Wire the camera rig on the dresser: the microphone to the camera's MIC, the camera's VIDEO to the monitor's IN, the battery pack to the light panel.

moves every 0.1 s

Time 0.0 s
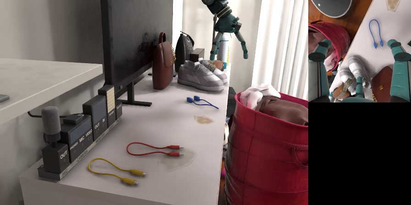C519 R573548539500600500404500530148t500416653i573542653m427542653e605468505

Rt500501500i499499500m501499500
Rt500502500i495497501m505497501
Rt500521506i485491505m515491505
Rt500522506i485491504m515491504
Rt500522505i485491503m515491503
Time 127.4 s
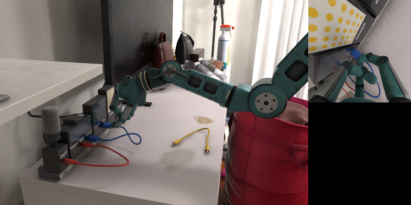C519 R469586448448586498583550475014t500528603i507504648m493504649e572555419

R488498504
R492498503
R496499502
R499498501
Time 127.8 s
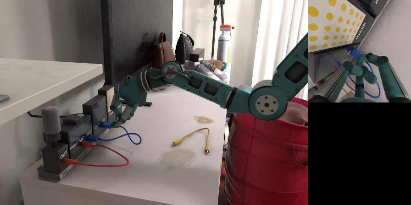C519 R469586448447585499582551475013t500528603i507504648m493504649e573556418

Rt500500499
hold
hold
R498499501t500500501i506504500m494504500
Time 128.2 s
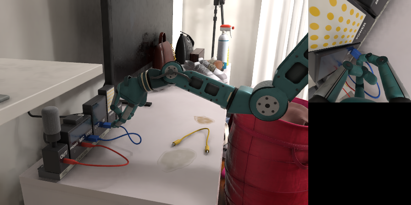C519 R469585448447585499582552475013t500528602i507504649m493504649e574557418

hold
Rt500501502i506504500m494504500
Rt500501502i506504499m494504499
Rt500501502i507504502m494503501
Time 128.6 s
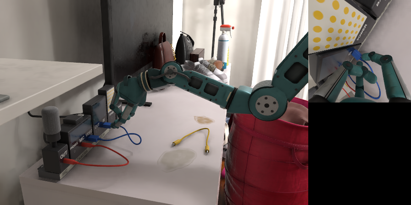C519 R468585449446584499582552476025t500529605i514508648m486508648e574556418

Ri505503504m496502503
Rt500499498i501501503m499500503
Ri500500502m500500502
Rm501500501
Ri500500501m500500501
hold
Rt500500501
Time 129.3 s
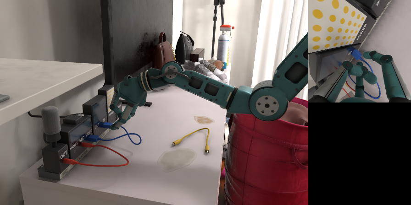C519 R469585449446584499582552476029t500528603i518510652m483510652e574556418

R501499500t500501501
R502494501t500501502
R503488502t500501502
R504482501t500501502
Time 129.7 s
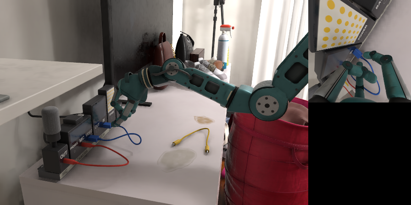C519 R470582449446584499582552476030t500529605i517510652m483510652e574557418

R506478501500501502500
R510479503498505510500t500500501
R514482506494510520500
R520482508487514530500
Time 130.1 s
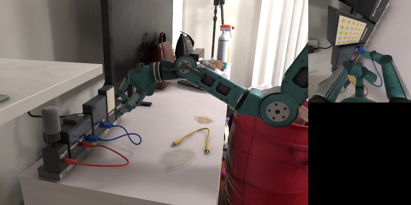C519 R474573451431572501567565465030t500530607i517510652m483510652e580560416

R525478510481517536500
R530472512475518539500
R530467513471516540500
R526468511472511535500
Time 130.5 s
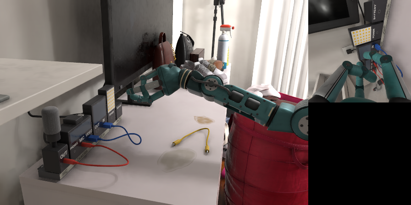C519 R485560455403526502516568429030t500530607i517510652m483510652e598566409

R520472508475506530500
R516473506475503528500
R514475502469498528500
R512477500462493529500
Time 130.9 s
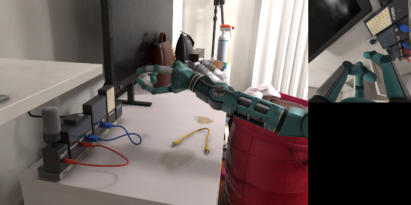C519 R492547457401485501494534406030t500530607i517510652m483510652e604567406

R513480502458491529500
R515483506457491529500
R517486511457491529500
R519489516457492529500
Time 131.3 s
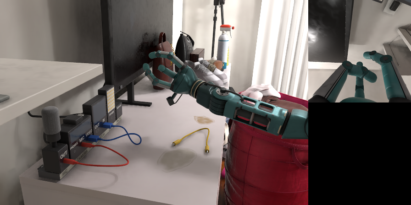C519 R498539461416447510506472404030t500530607i517510652m483510652e605567405

R520490521458492529500
R521491524458493530500
R521494527458493531500
R520499528458493531500
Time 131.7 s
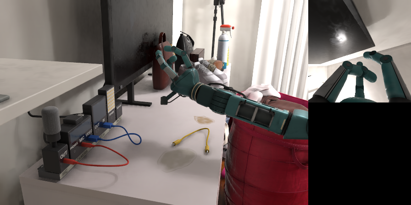C519 R508536472441431542538431438030t500530607i517510652m483510652e606567404

R518505527458494531500
R516511525458494530500
R512518522457493530500
R509524520457493530500
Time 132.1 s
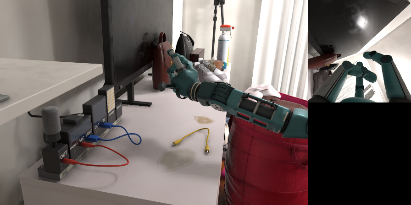C519 R515542483464447577574433488030t500530607i517510652m483510652e606567404

R506530517456495528500
R503534516455496526500
R499539513454497524500
R495542509453497523500
